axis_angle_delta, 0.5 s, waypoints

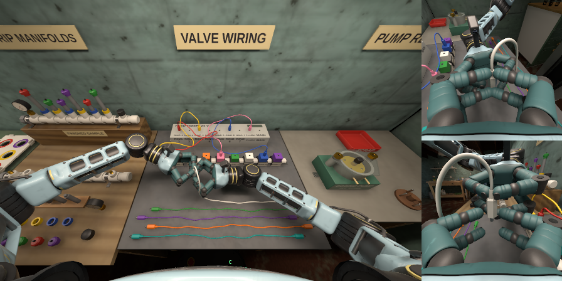R 366 72 124, -5 100 6, 100 5 -2, 20, tips 19 -19 109, 19 18 108, -19 19 109, -19 -19 109. L 366 49 145, -29 -89 -36, -95 31 0, 0, tips 18 9 107, 19 -8 107, -19 -4 109, -19 5 109. Base. Head 0 49. Camera 131 0 590, 66 0 -75, 0 -100 0

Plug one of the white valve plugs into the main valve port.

right position: -0.1 0.3 -0.1; rotation: -0.48 0.02 0.88 0.4; gripper: 1.0; thumb: 0.0 0.7 0.0; index: 0.0 -0.2 0.1; middle: 0.0 -1.0 0.0; ring: 0.0 1.0 0.0
left position: 0.0 -0.3 0.1; rotation: -0.30 -0.56 -0.77 0.4; gripper: 0.0; thumb: 0.0 -1.5 -1.5; index: 0.0 2.1 -2.3; middle: 0.0 2.4 -2.9; ring: 0.0 -2.4 -2.9
base: 0.0 0.0 0.0
